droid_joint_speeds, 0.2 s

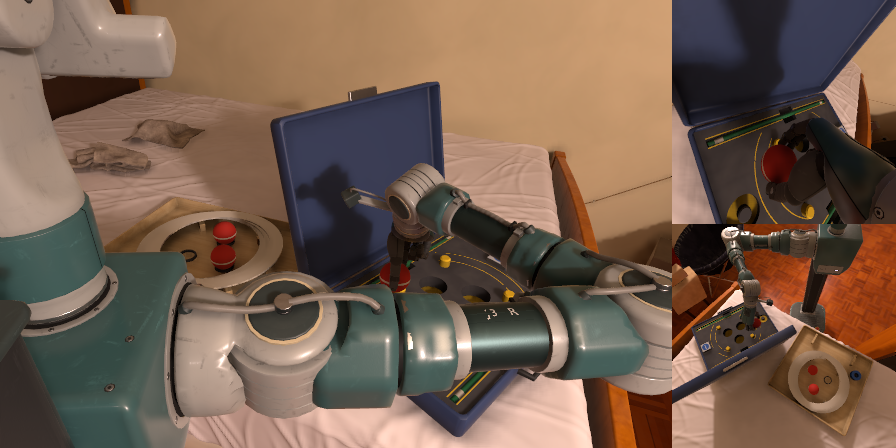R joints 102 92 -104 124 67 -72 54, 424 -368 134, -16 5 -99, 93 -32 -17, 53, tips 15 10 124, 24 78 126, 6 78 125, -10 42 58, -22 41 52. Torso joints 582. Base. Camera -210 -178 648, 84 -9 -53, -9 -100 4

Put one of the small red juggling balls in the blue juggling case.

[-0.15, 0.18, 0.04, -0.52, -0.01, 0.42, -0.52, 0.60, 0.000, 0.000, 0.000, 0.000, 0.000, 0.000, 0.000, 0.000, 0.000, 0.000, 0.000, 0.000, 0.000, 0.000, 0.000, 0.000, 0.000, 0.000, 0.00]
